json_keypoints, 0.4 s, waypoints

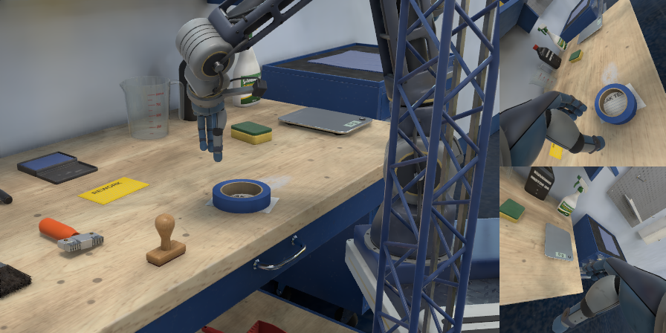R 576 17 239, 0 0 -100, 100 0 0, 81, tips 13 -10 103, 18 89 104, 3 90 105, -11 90 102. L 296 472 125, -7 -3 -100, -100 3 7, 50, tips 13 -8 105, 17 -70 105, 3 -71 105, -11 -71 102. Camera -725 538 469, 93 -11 -34, -12 -99 0
{"right": {"points": [575.9, 17.5, 358.6, 525.4, 17.5, 238.7, 626.0, 17.5, 238.4], "thumb": [12.5, -10.3, 103.3], "index": [17.8, 89.0, 104.3], "middle": [3.3, 89.6, 105.3], "ring": [-10.6, 89.9, 102.2]}, "left": {"points": [304.3, 475.1, 244.8, 261.3, 472.8, 127.4, 331.3, 470.4, 122.8], "thumb": [13.1, -7.7, 104.7], "index": [17.2, -70.2, 105.2], "middle": [3.5, -70.9, 105.1], "ring": [-10.7, -71.4, 101.8]}}

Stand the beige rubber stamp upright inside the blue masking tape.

{"right": {"points": [575.7, 17.6, 358.6, 525.3, 17.6, 238.6, 625.9, 17.6, 238.5]}, "left": {"points": [162.1, 552.6, 240.7, 127.5, 543.9, 120.9, 195.7, 560.7, 120.6], "thumb": [13.1, -7.8, 104.7], "index": [17.2, -70.4, 105.3], "middle": [3.5, -70.4, 104.7], "ring": [-10.7, -71.4, 101.7]}}
